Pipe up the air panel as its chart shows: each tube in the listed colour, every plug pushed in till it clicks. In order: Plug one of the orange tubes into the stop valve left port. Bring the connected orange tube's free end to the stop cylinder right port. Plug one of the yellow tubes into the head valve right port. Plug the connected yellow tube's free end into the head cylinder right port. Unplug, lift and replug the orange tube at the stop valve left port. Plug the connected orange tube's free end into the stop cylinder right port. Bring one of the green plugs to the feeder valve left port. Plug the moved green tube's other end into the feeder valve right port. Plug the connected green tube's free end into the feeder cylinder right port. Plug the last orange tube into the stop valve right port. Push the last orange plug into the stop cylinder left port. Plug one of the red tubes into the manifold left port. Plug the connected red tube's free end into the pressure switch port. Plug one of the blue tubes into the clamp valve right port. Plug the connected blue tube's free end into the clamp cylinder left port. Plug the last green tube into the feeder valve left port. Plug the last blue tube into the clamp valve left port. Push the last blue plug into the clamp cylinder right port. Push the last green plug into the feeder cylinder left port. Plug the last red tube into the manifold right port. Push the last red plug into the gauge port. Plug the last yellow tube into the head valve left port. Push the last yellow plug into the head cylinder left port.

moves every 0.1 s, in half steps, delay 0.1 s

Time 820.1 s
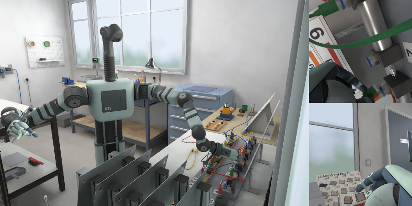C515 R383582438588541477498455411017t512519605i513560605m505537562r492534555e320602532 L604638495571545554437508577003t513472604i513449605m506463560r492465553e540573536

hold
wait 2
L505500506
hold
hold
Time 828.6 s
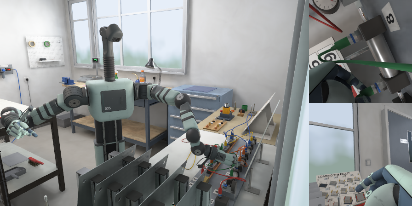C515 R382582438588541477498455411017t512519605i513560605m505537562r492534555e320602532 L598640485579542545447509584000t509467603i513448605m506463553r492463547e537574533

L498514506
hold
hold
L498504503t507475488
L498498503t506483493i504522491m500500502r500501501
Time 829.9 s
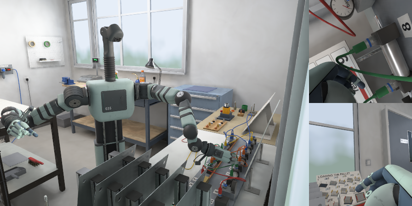C515 R383582438588541477498455411017t512519605i513560605m505537562r492534555e320602532 L591631482578543545447508585018t513482605i512439605m505464562r492466555e536567531

L479394494
L483394499i500501500
L479398504500500500500e482422501
L469408511e459402494
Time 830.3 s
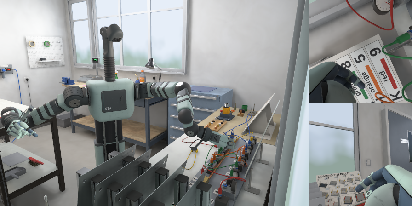C515 R383582438588541477498455411017t512519605i513560605m505537562r492534555e320602532 L587611480578543545447508585017t513481604i513440605m505464562r492466556e536556532

L446426524e436394489
L430446539e422400491
L420462549e416414491
L417476552e416432494
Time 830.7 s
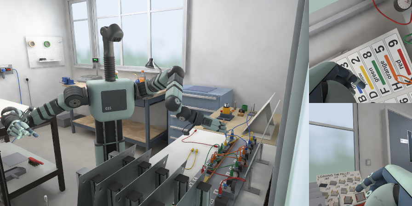C515 R383582438588541477498455411017t512519605i513560605m505537562r492534555e320602532 L574593486579543544448509585017t513481604i513440605m505464562r492466556e519530531

L429486547e422450493
L446492537502500501500e434466495
L470496520e460482497
hold
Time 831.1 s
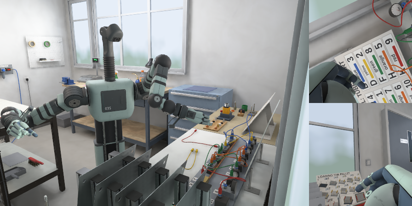C515 R383582438588541477498455411017t512519605i513560605m505537562r492534555e320602532 L561590494579543544448509585017t513481604i513440605m505464562r492466556e508521531

L500502503
hold
B500499502
B503494510
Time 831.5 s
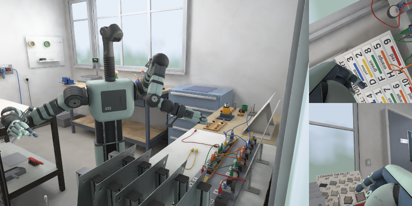C515 R383582438588541477498455411017t512519605i513560605m505537562r492534555e320602532 L560590494578543544447508585017t513481604i513440605m505464562r492466556e506521531

B509483526
B514472543
B519465556
B521461562
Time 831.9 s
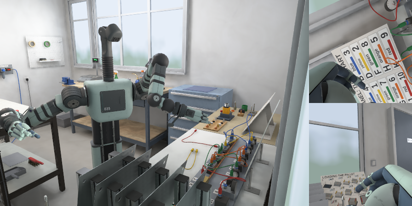C515 R389581431589541483504454411017t512519605i513560605m505537562r492534555e319602518 L561590500575544550441508581017t513481604i513440605m505464562r492466556e504521531

B521462561
B518467553
B513475540
B507486522
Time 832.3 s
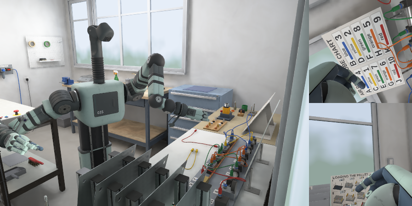C515 R405582409591541500520455413017t512519605i513560605m505537562r492534555e321602485 L561590508565543563428508569017t513481604i513440605m505464562r492466556e501521531

hold
hold
hold
hold
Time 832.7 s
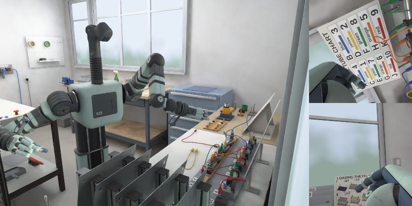C515 R409582407591541503524455414017t512519605i513560605m505537562r492534555e322602478 L562590511562543565425508566017t513481604i513440605m505464562r492466556e500520531

hold
hold
hold
hold
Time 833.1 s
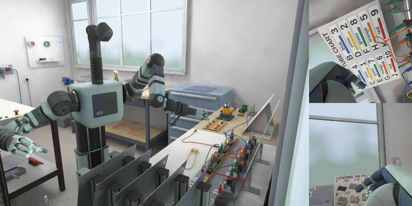C515 R409582406591541503523455414017t512519605i513560605m505537562r492534555e322602478 L562590511562543565425508566017t513481604i513440605m505464562r492466556e500521531

hold
hold
L500500503
L504502508494494501500
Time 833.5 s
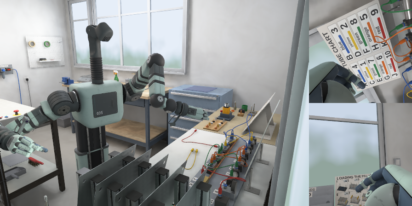C515 R409582407591541503523455414017t512519605i513560605m505537562r492534555e322602478 L562590511562543565425508566017t513481604i513440605m505464562r492466556e500521531

L513506520487486500500
L522512534479478501500
L531516549470468503500e520506513
L537520561462458501500e523506515
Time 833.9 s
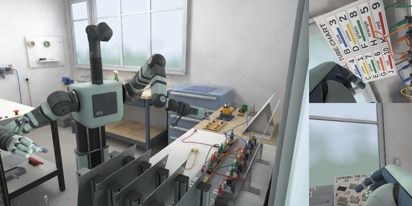C515 R409582406591541503523455414017t512519605i513560605m505537562r492534555e322602478 L565592516553552567418515555017t513481604i513440605m505464562r492466556e504522533

L538524572455450496500e530510520
L540528583449440494500e536514525
L544532594447432490500e540516530
L544534604447426484500e543520533
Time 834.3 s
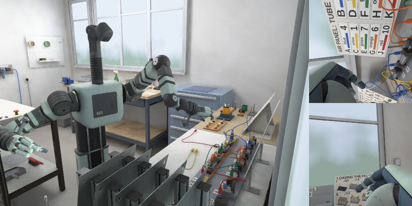C515 R409582406591541503523455414017t512519605i513560605m505537562r492534555e322602478 L572598529532571563405528517017t513481604i513440605m505464562r492466556e509523537

L539536613446420479500e542522537
L535536622446414472500e542524540
L529536630451410465500e542526544
L522534635456408462500e542530544
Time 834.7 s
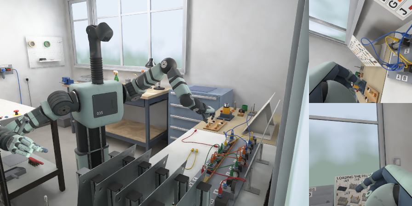C515 R409582406591541503523455414017t512519605i513560605m505537562r492534555e322602478 L580607553512590542422535448017t513481604i513440605m505464562r492466556e518528546

L516532638464406458500e536532545
L506530638471406455500e533532545
L497526636478408453500e530532546
L489522630485412453500e526530545
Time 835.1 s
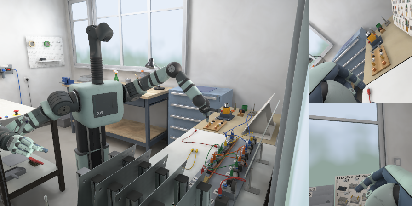C515 R409582407591541503523455414017t512519605i513560605m505537562r492534555e322602478 L583614581518595526487528405017t513481604i513440605m505464562r492466556e527534556

L479518623493418457500e523530543
L474514613498426460500e518528542
L472512602502432464500e515528537
L472508587504440468500e511524531
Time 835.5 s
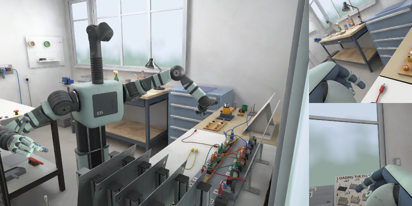C515 R409582407591541503523455414017t512519605i513560605m505537562r492534555e322602478 L580619608530589534553514416017t513481604i513440605m505464562r492466556e532540567

L473504572505452474500e509518527
L476504557506462479500e506516522
L481502541505472484500e507514518
L486500525504482491500e504510508
